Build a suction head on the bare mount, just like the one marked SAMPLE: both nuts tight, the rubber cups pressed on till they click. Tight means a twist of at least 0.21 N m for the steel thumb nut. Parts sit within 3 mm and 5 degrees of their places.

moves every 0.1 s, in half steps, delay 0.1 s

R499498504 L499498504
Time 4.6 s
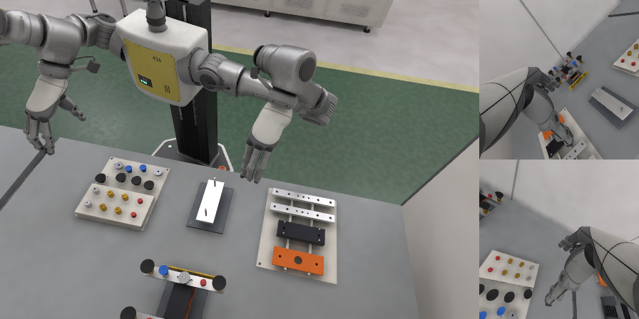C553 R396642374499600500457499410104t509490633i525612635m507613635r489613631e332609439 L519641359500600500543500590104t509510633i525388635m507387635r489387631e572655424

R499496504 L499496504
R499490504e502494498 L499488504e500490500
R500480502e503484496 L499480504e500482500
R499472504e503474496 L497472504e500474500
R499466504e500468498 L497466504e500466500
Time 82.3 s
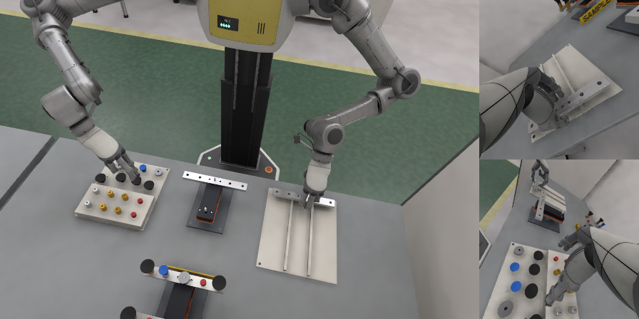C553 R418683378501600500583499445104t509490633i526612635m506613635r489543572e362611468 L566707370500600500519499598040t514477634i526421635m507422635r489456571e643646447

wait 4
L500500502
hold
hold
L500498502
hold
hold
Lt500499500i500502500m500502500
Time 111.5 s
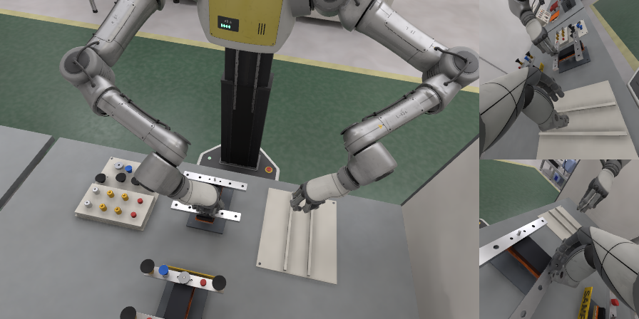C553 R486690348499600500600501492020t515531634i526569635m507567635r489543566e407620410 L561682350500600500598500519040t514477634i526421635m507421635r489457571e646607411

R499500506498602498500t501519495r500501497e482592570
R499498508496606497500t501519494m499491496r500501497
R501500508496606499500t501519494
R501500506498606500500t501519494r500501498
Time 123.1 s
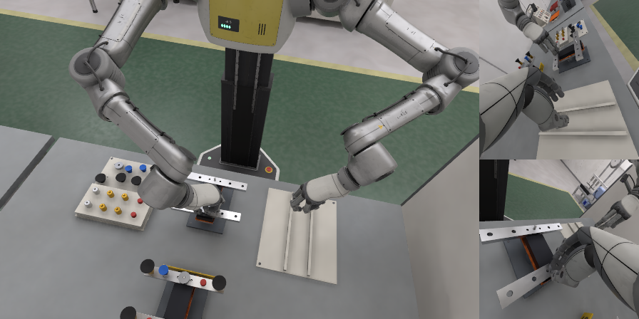C553 R486690348499600500595501531020t515532634i525569635m507567635r489543566e417616403 L561683350500600500598500518040t514477634i526421635m507421635r489457571e646607411

R497500506498602498500t502521494r500501497
R499500506498594498500t502520494r500501497e451542553
R501500506498594498500t501520494r500501498
R503500507498598498500t501520494r500501498e500600563
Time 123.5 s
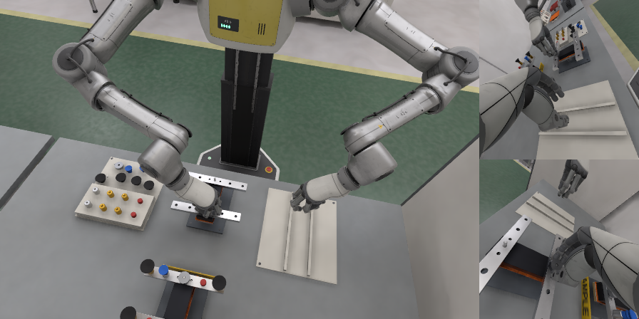C553 R485690348499600500591501458020t515532634i526569635m506567635r489544562e401620414 L561683350500600500598500519040t514477634i526421635m507421635r489457571e646607411

R503498507496602497500t501520494r500502499
R503498507496606499500t501520494 L499498504
R505500505498606500500t501520494
R505498505498606502500t501520494
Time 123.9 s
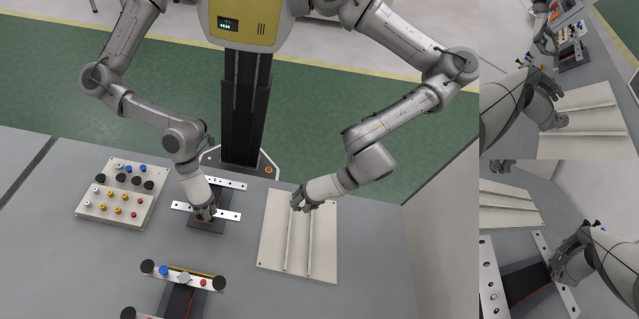C553 R485690348500600500535500406020t515532634i526569635m506567635r489546561e405642426 L560683350500600500598500518040t514477634i526421635m507421635r489457571e646607411

R505498505498606502500t501520494e605560501
R506500503498606502500t501520494
R504500503500606502500t501520494e617522479
R504498501500606502500t501520494
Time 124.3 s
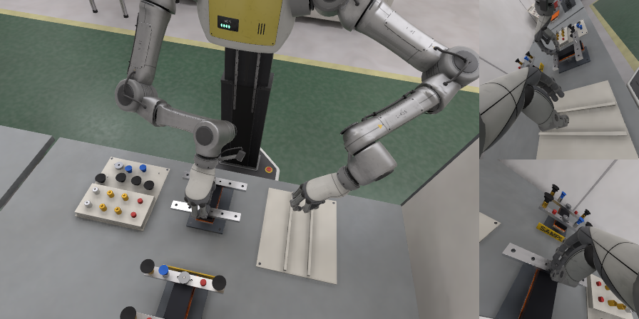C553 R485690348501600500458500409020t515532634i526569635m506567635r489547561e426656429 L560683350500600500598500518040t514477634i526421635m507421635r489457571e646607411

R504498501499580504500t501520494e595502479
R504498503499536504500t501521493
R502498500500508502500t501520494
Rt501520494
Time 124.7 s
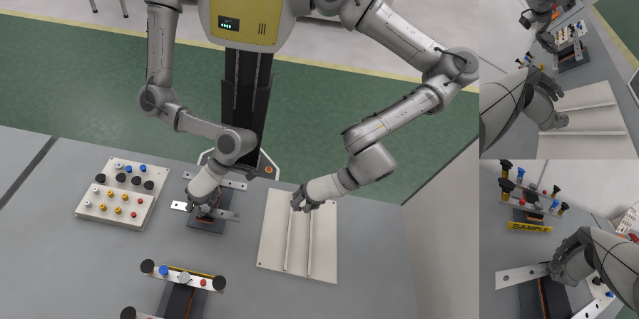C553 R485690348499600500422499438020t515532634i526569635m506567635r489547561e443658425 L561683350500600500598500518040t514477634i526421635m507421635r489457571e646607411

Rt501519494m500492497
Rt500509498i499495499m500496499
Rt500499500i499500500m500499500
R502498500500498500500i500501500m500501500
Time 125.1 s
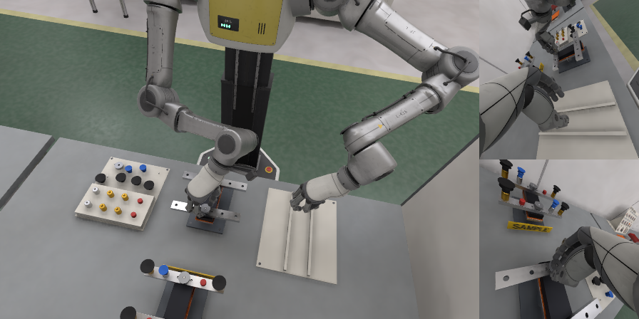C553 R485690348499600500422499438021t515531634i526569635m506567636r489547561e444657425 L561683350500600500598500518040t514477634i526421635m507421635r489457571e646607411

R502496500
R502496502500494500500t500500499i500501500m500501500
R502494502498486500500t500499500i500501500m500501500
R500494502498458498500t499495500i500505500m500505499r500499501
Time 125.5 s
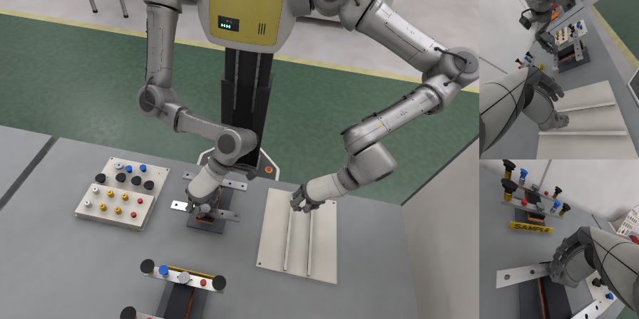C553 R486690348499600500425499433025t515530634i525572635m506570636r489547561e442657425 L561683350500600500598500519040t514477634i526421635m507421635r489457571e646607411

R500496502500422498500t499495500i500507500m500508499r500498505e410484505
R498498502500402500500i500505500m501508499r500497507
R495498503500396498500i500501500m501504500r500498507
R497498504500394498500m501500500r500499505e390448502
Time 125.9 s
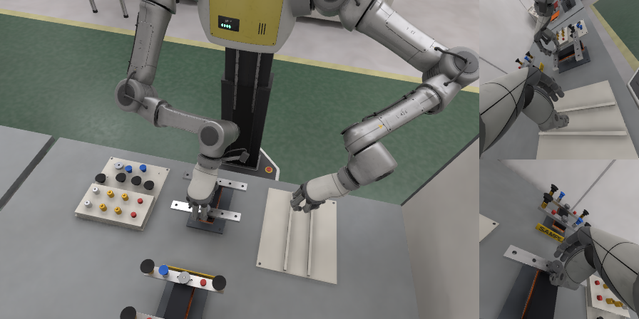C553 R486690348498600500474499404037t514525634i525578635m507578635r489544567e427654426 L561683350500600500598500519040t514477634i526421635m507421635r489457571e646607411

R498498502500394498500m500498500r500500503
R498496502501394496500r500500502
R497496504501394494500
R495496503501398496500
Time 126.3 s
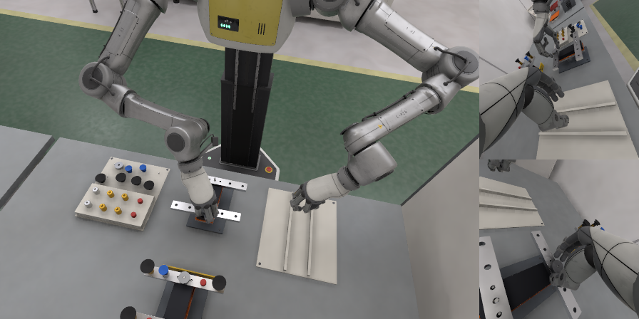C553 R486690348498600499552500414036t514525634i526577635m507577635r489543571e406641425 L561683350500600500598500519040t514477634i526421635m507421635r489457571e646607411

R496494501503404496500
R494494499503408496500
R496494497502410498500
R498494500502408498500
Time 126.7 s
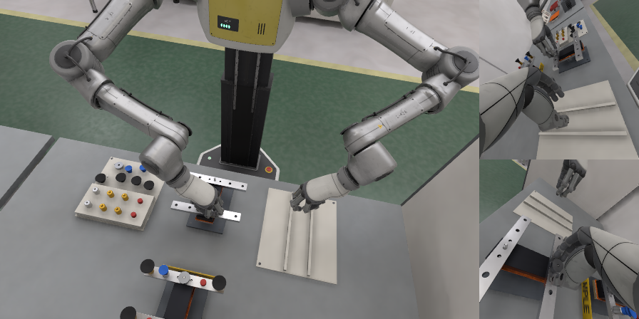C553 R485690348499600499596501470036t514525634i526577635m507577635r489543571e400619414 L561683350500600500598500519040t514477634i526421635m507421635r489457571e646607411

R502492502502402498500
R502494502502396498500
R502494502502394498500
R501496504504400501500
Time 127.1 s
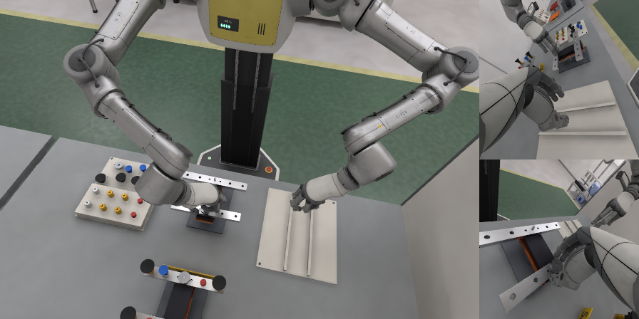C553 R485690348501600499590500544036t514525634i526577635m507577635r489543571e414615404 L561683350500600500598500519040t514477634i526421635m507421635r489457571e646607411

R501496504504438501500
R501494504502478502500
hold
hold
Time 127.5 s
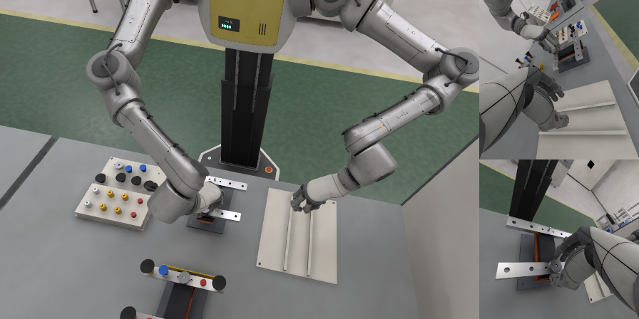C553 R486690348501600500567499574036t514525634i526577635m507577635r489543571e429614398 L561683350500600500598500519040t514477634i526421635m507421635r489457571e646607411

hold
hold
R502498502
hold
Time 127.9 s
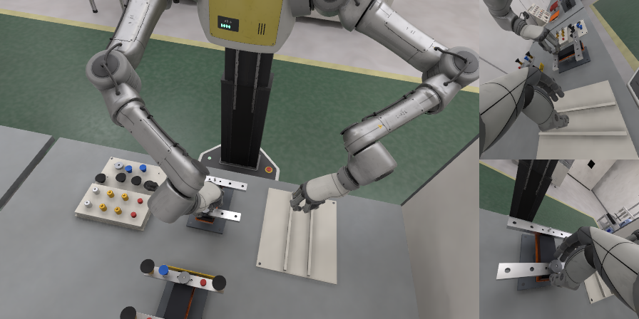C553 R486690348501600500568500574036t514525634i526577635m507577635r489543571e429614398 L561683350500600500598500518040t514477634i526421635m507421635r489457571e646607411

hold
R497498504
hold
hold
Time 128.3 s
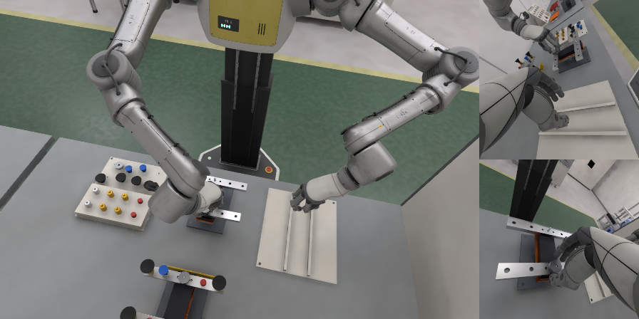C553 R486690348500600500568500574036t514525634i526577635m507577635r489543571e429614398 L561683350500600500598500519040t514477634i526421635m507421635r489457571e646607411

R499500504t500503500i500496500m500497500
Rt501504500i500495500m500496500
R497500504500502500500t501504500i500495500m500496500
R497500504t501504500i500495500m500495500
Ri500495500m500496500
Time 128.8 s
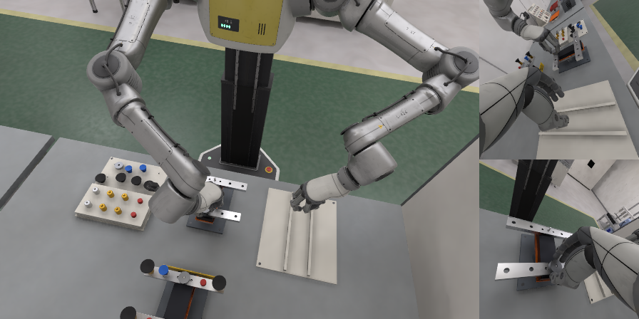C553 R486690348500600500568500573028t515528634i526572635m507573635r489543571e430614398 L561683350500600500598500519040t514477634i526421635m507421635r489457571e646607411

R500498502500502500500t500499500i500495500m500495500
R500498502500504500500i500500499m500495500
R497498504498506498500i500500499m500495500
R497498504498510498500m500498500
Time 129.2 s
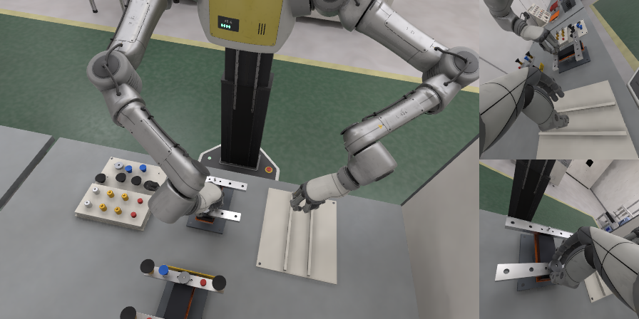C553 R486690348500600501569499572024t515528634i526569636m507567635r489543571e429614398 L561683350500600500598500518040t514477634i526421635m507421635r489457571e646607411

R497498504500520500500t501507499i499494500m500497499r500500499
R496498501500554500500t501515497i499491498m499494497r500500497e448502518
R496498501500588500500t501515496
R495498503500604500500t501516496i499491497m500493497r500500497
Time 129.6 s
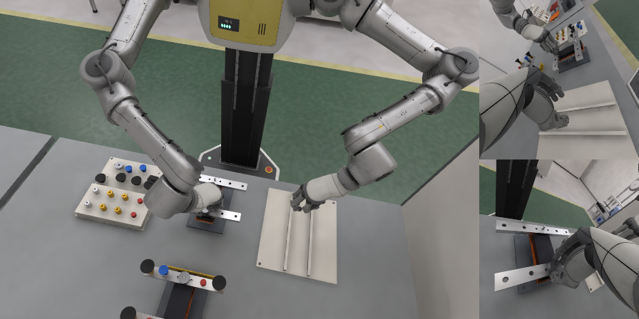C553 R486690348500600500583500555021t515529634i526568636m507566635r489543570e422615401 L561683350500600500598500518040t514477634i526421635m507421635r489457571e646607411

R493500505498606500500t501517495i498490497m500493497r500500497e409494546
R495500505498598498500t501518495i498489497r500500497
R499500508498590498500t501517495r500501497e449538550
R501500508498590498500t501517495r500501497e469582562
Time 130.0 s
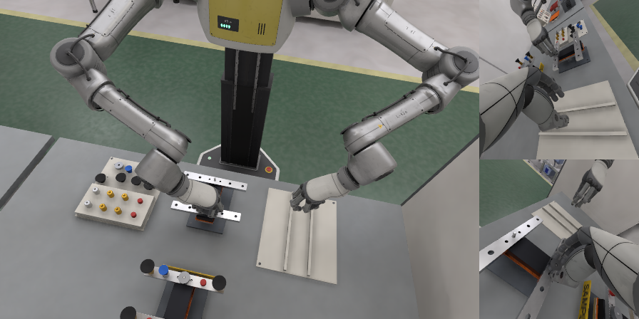C553 R486690347499600500598501482020t515531634i526568635m507565635r489543566e403614409 L561683350500600500598500519040t514477634i526421635m507421635r489457571e646607411

R501500508496592497500t501517495r500501497e494600562
R503500509496596499500t501517495r500501497
R505500509498602500500t501517495
R505500509498606500500t501517495i498489496r500501499
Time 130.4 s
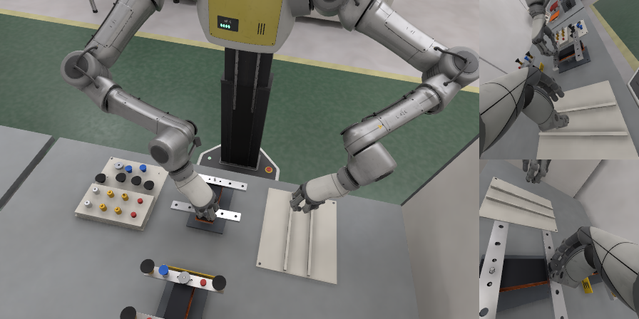C553 R485690347499600500564501423020t515531634i526568636m506565635r489545562e401633422 L560683350500600500598500518040t514477634i526421635m507421635r489457571e646607411

R507500507498606500500t501517495r500502499
R507500505498606502500t500517495e601566503
R507498505500606502500t500517495e613550491
R508498503500606502500t500517495e619534481
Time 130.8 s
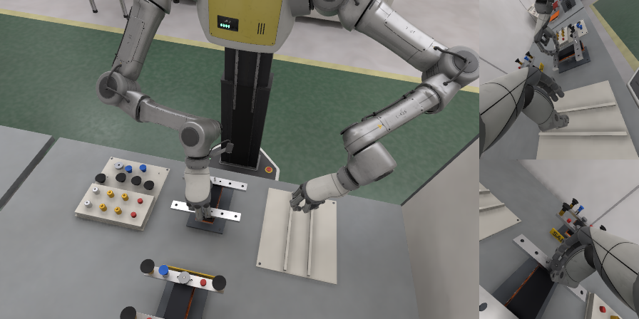C553 R485690348500600500480500402020t515531634i526568635m506565635r489547560e423653427 L560683350500600500598500518040t514477634i526421635m507421635r489457571e646607411

R508498501499604504500t500517495e620516475
R508498503499584504500t500517495e601504478
R508498501500544502500t500518495
R506498501t500517495
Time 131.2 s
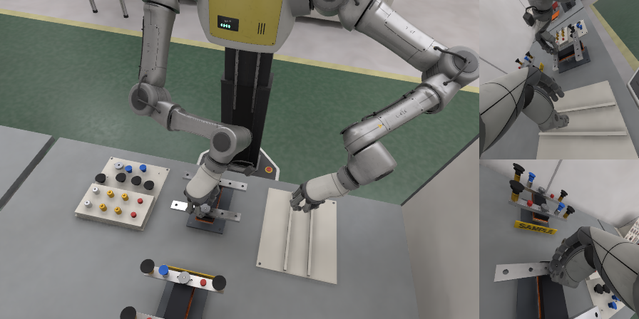C553 R485690348500600500425500433020t515531634i526568635m506566635r489547560e439656424 L560683350500600500598500518040t514477634i526421635m507421635r489457571e646607411

Rt500517495
Rt500517495
Rt500509497i499493498m500496498
Rt500501500i500499500m500499500
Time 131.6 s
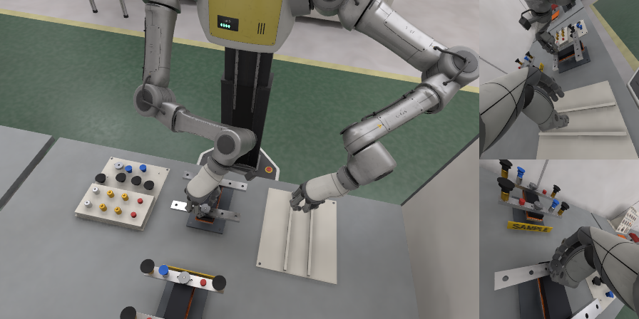C553 R485690348499600500422500438020t515531634i526568635m506566635r489547560e442656424 L560683350500600500598500518040t514477634i526421635m507421635r489457571e646607411

Rt500499500i500501500m500501500
R504496501500498500500
R504496501500494500500t500499500i500501500m500500499
R502496502500488500500t500499500m500500499
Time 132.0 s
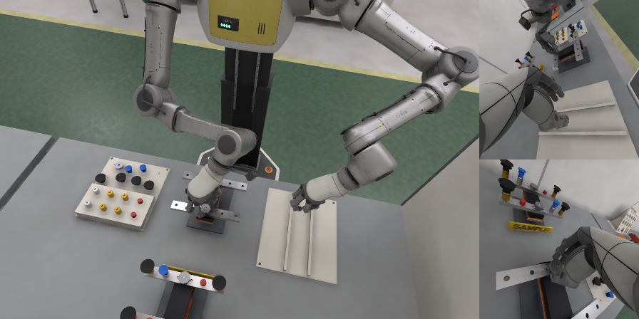C553 R486690348499600500422499437024t515529634i526570636m506568636r489547560e442656424 L561683350500600500598500519040t514477634i526421635m507421635r489457571e646607411

R502494502500466500500t499496500i500504500m500503500
R500496502500430500500t499495500i500506500m501508500r500498505e420486505
R497496504500404498500t499496500m501508499r500497507
R495498503500394498500t500499500i499503500r500497507e383460509
